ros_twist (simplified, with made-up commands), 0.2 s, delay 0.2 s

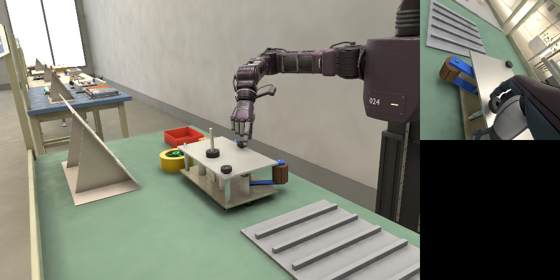R 435 -218 128, 0 0 -100, 70 72 0, 36, tips 12 9 104, 13 79 105, 5 37 62, -8 34 55, -18 33 50. Base. Camera 968 614 445, -42 -86 -30, -89 46 -7

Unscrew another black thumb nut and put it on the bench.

twist: {linear: {x: 0.065, y: -0.046, z: -0.001}, angular: {x: 0.00, y: 0.00, z: 0.00}}
gripper: {position: 0.029}
thumb: {thumb_x: 0.000, thumb_y: 0.000, thumb_z: 0.000}
index: {index_x: 0.005, index_y: -0.015, index_z: -0.001}
middle: {middle_x: 0.000, middle_y: 0.000, middle_z: 0.000}
ring: {ring_x: 0.000, ring_y: 0.000, ring_z: 0.000}
little: {little_x: 0.000, little_y: 0.000, little_z: 0.000}
cmd_vel: {linear: {x: 0.000, y: 0.000}, angular: {z: 0.00}}
